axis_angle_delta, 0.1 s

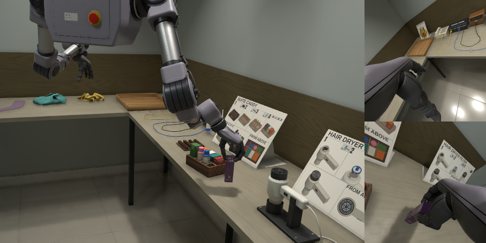R 216 -482 146, 0 -1 -100, 30 -95 0, 26, tips 15 26 124, 22 67 125, 5 66 125, -12 41 57, -28 39 52. L 593 425 327, 0 0 -100, -100 0 0, 96, tips 15 12 123, 26 -105 124, 5 -106 125, -16 -106 122, -40 -102 103. Base. Camera -1123 -677 668, 92 28 -28, 31 -95 5

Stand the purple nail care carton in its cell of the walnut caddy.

right position: 0.8 0.5 0.9; rotation: 0.17 -0.29 0.94 2.1; gripper: 1.1; thumb: 0.4 3.3 -1.3; index: -0.1 -1.8 -0.6; middle: 0.0 -1.7 -0.8; ring: 0.0 0.1 -0.1; little: 0.0 0.1 -0.1
left position: 0.0 0.0 0.0
